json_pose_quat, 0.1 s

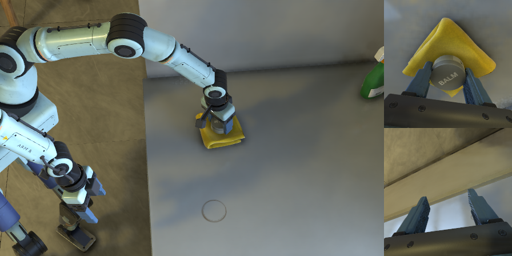R 311 45 760, 23 13 -97, -50 87 0, 70. L 356 518 647, 2 14 -99, -100 9 0, 56. Camera 934 -295 2090, -36 43 -83, 77 64 -1
{"right": {"position": [0.311, 0.045, 0.760], "rotation": [0.128, -0.257, 0.957, 0.033], "gripper": 0.070}, "left": {"position": [0.356, 0.518, 0.647], "rotation": [0.052, -0.672, 0.737, 0.045], "gripper": 0.056}}

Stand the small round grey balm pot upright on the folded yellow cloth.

{"left": {"position": [0.356, 0.518, 0.648], "gripper": 0.070}}
